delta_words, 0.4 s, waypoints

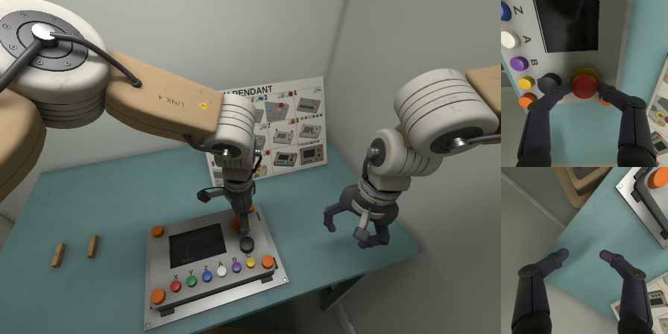R 209 438 219, 0 100 -2, -83 1 56, 48, tips 0 -33 146, 0 32 147. L -26 492 288, 0 100 0, -29 0 96, 32, tips 0 25 145, 0 -24 146. Base. Camera 569, 0 72 69, 100 0 0

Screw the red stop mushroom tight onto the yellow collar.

R right 0 tipaway 0t500500500i500501500 L left 1 cw 49 close 14t500479492i500531487 B500500500
